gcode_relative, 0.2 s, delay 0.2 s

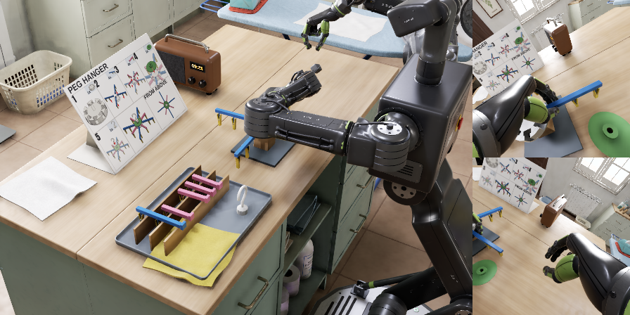R 486 -379 221, 0 26 -97, 99 12 3, 15, tips 15 31 125, 24 62 125, 6 62 125, -10 41 66, -21 39 59. L 491 -108 99, 13 -21 -97, -99 1 -14, 8, tips 16 -35 125, 24 -58 126, 7 -57 125, -10 -43 56, -22 -42 51. Base. Camera -228 1393 1162, 40 -69 -60, -87 -50 0

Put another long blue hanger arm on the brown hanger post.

T1 G91 G1 X0.0 Y0.0 Z0.0 A0.0 B0.0 C0.0 S15.6
T2 G91 G1 X0.0 Y0.0 Z0.0 A0.0 B0.0 C0.0 S21.9
T2 M100 (thumb) -0.1 2.3 -0.7
T2 M100 (index) 0.0 -3.6 -0.7
T2 M100 (middle) -0.4 -3.7 -0.8
T2 M100 (ring) 1.2 3.2 3.1
T2 M100 (little) 0.6 2.0 5.1
